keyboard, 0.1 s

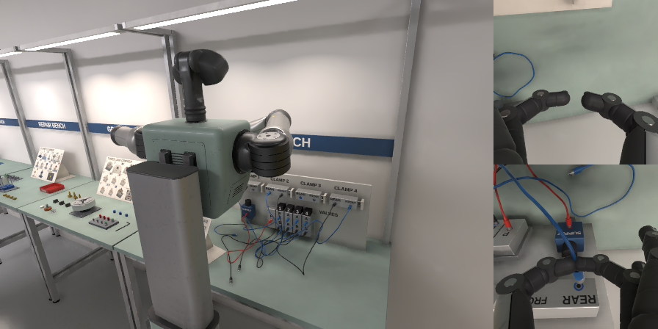R -74 558 1274, 12 97 23, -90 0 44, 0, tips 0 -8 128, 23 78 145, 0 4 130, -23 78 145. L -341 592 1384, 5 100 5, -67 0 75, 11, tips 0 15 129, 23 -103 129, 0 -14 130, -23 -103 129. Base. Camera 793, -2 31 95, 100 5 0

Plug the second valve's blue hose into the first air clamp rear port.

R> d2 w3
